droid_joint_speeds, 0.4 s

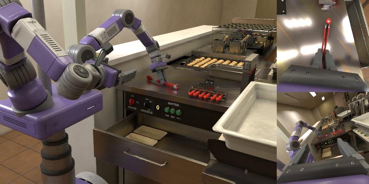R joints 17 30 5 96 57 90 67, 443 -93 615, -12 99 -7, 96 10 -25, 94. L joints 76 34 -3 80 34 55 61, 239 647 344, 47 -16 -87, -32 -95 0, 12. Torso joints 205. Camera 944 -781 831, -50 80 -33, 85 53 1

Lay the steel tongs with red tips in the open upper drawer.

[0.00, 0.00, 0.00, 0.00, 0.00, 0.00, 0.00, 0.00, -0.01, -0.03, -0.01, 0.00, -0.01, 0.02, 0.02, 0.93, 0.000]
